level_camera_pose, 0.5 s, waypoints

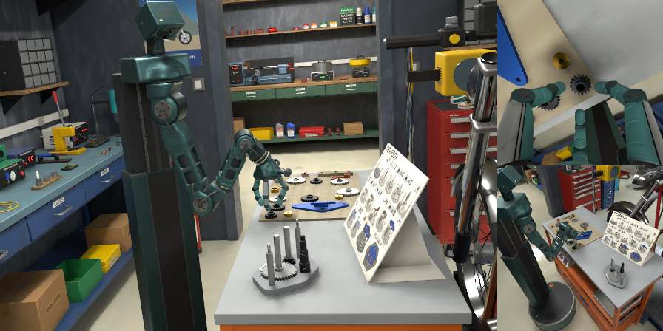R 24 575 1762, 0 100 0, -95 0 -30, 54, tips 0 -35 153, 30 18 153, -31 18 153. Base. Camera 633, -2 24 97, 100 9 0
R506644690500600500405500470054t500500500i500500500m500500500 B500500500

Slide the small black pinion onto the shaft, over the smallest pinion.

R506653690500600500407500464054t500501500i499500500m501500500
